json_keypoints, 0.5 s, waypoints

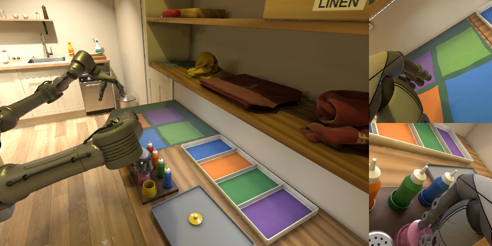R 591 -176 86, 0 0 -100, 57 -82 0, 6, tips 16 35 134, 26 56 136, 6 58 135, -12 47 60. L 637 244 302, 0 0 -100, -100 0 0, 104, tips 9 10 133, 25 -112 135, 7 -113 135, -11 -113 131. Base. Camera 280 -839 699, 56 69 -46, 78 -62 2
{"right": {"points": [591.0, -176.4, 205.5, 583.6, -165.8, 85.5, 598.5, -187.1, 85.5], "thumb": [15.9, 34.7, 134.3], "index": [25.9, 56.0, 136.2], "middle": [6.3, 57.7, 134.5], "ring": [-11.6, 47.1, 60.1]}, "left": {"points": [637.1, 244.5, 422.2, 575.0, 244.4, 302.3, 698.7, 244.4, 302.1], "thumb": [8.8, 9.9, 133.1], "index": [24.9, -112.5, 134.8], "middle": [6.5, -112.6, 135.3], "ring": [-11.3, -113.2, 131.3]}, "base": [0.0, 0.0, 0.000]}

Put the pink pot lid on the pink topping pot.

{"right": {"points": [591.1, -176.8, 205.2, 583.4, -165.5, 85.3, 598.9, -187.4, 85.2], "thumb": [15.7, 32.7, 134.7], "index": [26.0, 57.4, 136.4], "middle": [6.4, 58.9, 134.7], "ring": [-11.1, 46.4, 60.4]}, "left": {"points": [637.0, 244.7, 422.1, 575.1, 244.8, 302.1, 698.8, 244.7, 302.1]}}
